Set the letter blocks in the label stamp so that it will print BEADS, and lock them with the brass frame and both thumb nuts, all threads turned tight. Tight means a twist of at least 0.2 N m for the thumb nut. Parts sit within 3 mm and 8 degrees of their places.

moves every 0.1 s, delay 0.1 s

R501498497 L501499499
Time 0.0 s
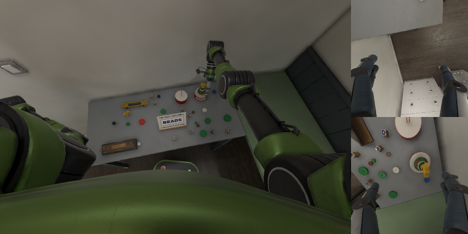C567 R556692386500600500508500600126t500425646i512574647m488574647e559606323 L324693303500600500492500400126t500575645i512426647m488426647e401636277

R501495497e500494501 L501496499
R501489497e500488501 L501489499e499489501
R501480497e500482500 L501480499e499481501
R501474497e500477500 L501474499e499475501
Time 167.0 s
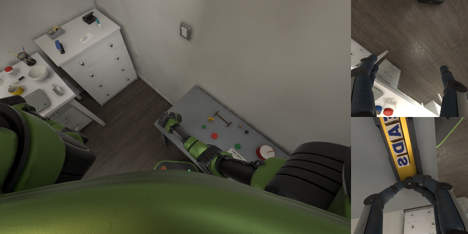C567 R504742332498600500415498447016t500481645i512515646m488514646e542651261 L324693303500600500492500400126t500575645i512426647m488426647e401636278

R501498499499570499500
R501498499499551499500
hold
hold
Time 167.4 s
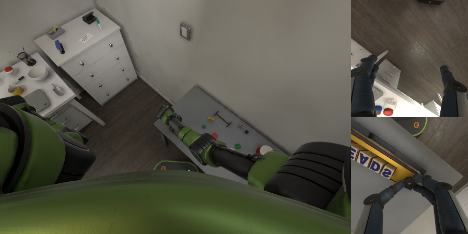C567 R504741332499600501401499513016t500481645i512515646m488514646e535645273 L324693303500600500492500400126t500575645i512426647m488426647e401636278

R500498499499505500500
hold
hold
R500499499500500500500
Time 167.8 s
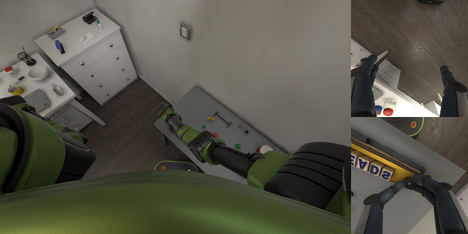C567 R504741332499600500402499519016t500481645i512515646m488514646e533644275 L324693303500600500492500400126t500575645i512426647m488426647e401636278

hold
Rt500509497i500493498m500494498
R500499499500499500500t500503499i500498499m500498499
R500499500501495500500t500499500i500501500m500501500
R501498500501476500500t500498500i500502500m500502500
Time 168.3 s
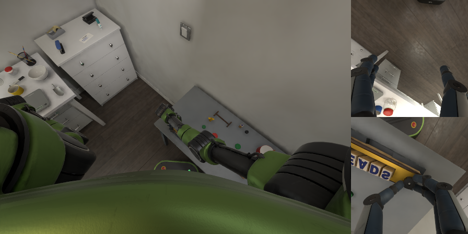C567 R504741332500600500402500519018t500480645i512515646m488514646e533644275 L324693303500600500492500400126t500575645i512426647m488426647e401636278

R501497499501456500500t500497500i500503500m500504500
R501497499501440500500i500503500m500504500
R502498498501432499500
R502499498501429499500i500503500m500504500
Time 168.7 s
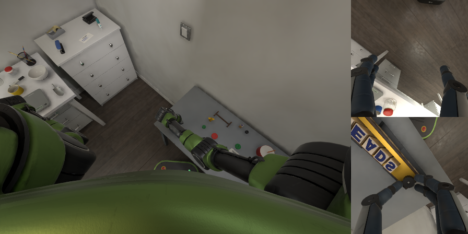C567 R503741332499600500404499472024t500477645i512518646m488518646e537647269 L324693303500600500492500400126t500575645i512426647m488426647e401636278

R502499498501428499500t500504500i500497500m500497500
R502500499501428499500
R502501499502432499500t500504500
R502501500502451500500t500501500i500501500m500501500
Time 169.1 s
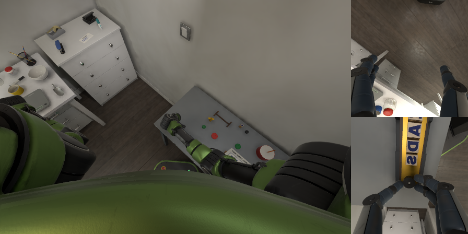C567 R503741332500600499452499412021t500479645i512518646m488516646e546652257 L324693303500600500492500400126t500575645i512426647m488426647e401636278

R502500500502477500500t500505498i500497499m500498499
R501500499501511501500t500509496i500493497m500494497
R501500499501539501500t500511496i500491497m500492497
R501500499500558501500i500491497m500491497
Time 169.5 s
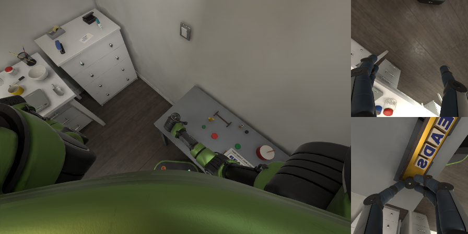C567 R503741332500600500471500404017t500482644i512516646m488516645e550653253 L324693303500600500492500400126t500575645i512426647m488426647e401636278

R501499500501563500500t500506498i500495499m500495499
R501499499501549499500t500507498i500494499m500494499
Rt500509497i500493498m500493498
R501499499500513500500t500510496i500491497m500492497
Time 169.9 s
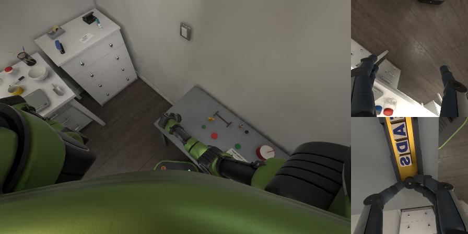C567 R504741332500600501422500437017t500482644i512516646m488515646e543651260 L324693303500600500492500400126t500575645i512426647m488426647e401636278

Rt500510497
Rt500506498i500495498m500495498
hold
Rt500509497i500493498m500493498
R500499500500503499500t500516494i500487496m500488496
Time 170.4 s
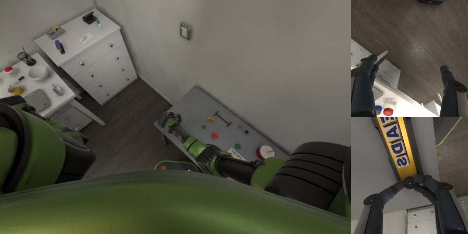C567 R504741332499600501418500443017t500482644i512516646m488515646e542650262 L324693303500600500492500400126t500575645i512426647m488426647e401636278

R500500500500506499500t500518492i500485494m500486494
R501500499500512499500t500518492i500485494m500485494
R501500499500518500500t500520491i500483493m500484494
R501500499500522500500t500522490i500481492m500483493
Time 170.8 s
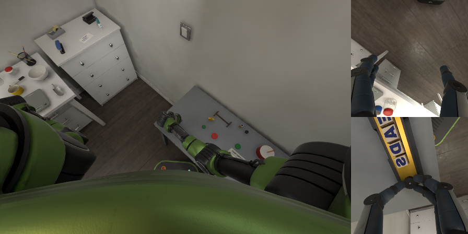C567 R504741332500600501415501447015t500483644i512516646m488514645e540650263 L324693303500600500492500400126t500575645i512426647m488426647e401636278

R500500499500524500500t500523489i500480492m500482493
R501499499500524500500t500525488i500479491m500481492
R501499499500523500500t500526487i500478490m500480491
R501499499500517500500
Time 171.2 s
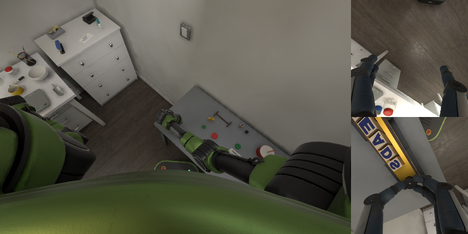C567 R504741332500600501405500470015t500483644i512515646m488513645e537648267 L324693303500600500492500400126t500575645i512426647m488426647e401636278

hold
hold
hold
hold
